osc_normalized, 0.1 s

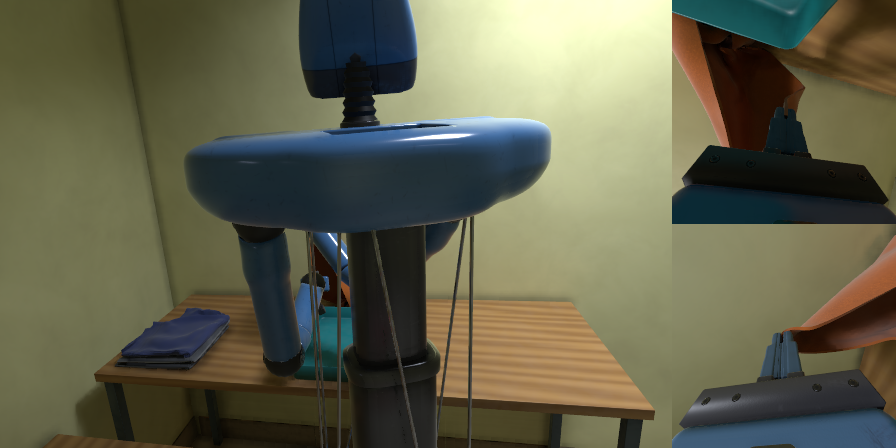R 670 22 383, 91 -26 -31, -29 10 -95, 3. L 619 55 146, 90 -13 -41, 15 99 0, 3. Base. Camera -799 199 746, 95 -16 -25, -18 -98 -7

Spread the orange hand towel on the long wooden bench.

[0.000, 0.000, 0.000, 0.000, 0.000, 0.000, 1.00, 0.000, 0.000, 0.000, 0.000, 0.000, 0.000, 0.99, 0.000, 0.000, 0.000]
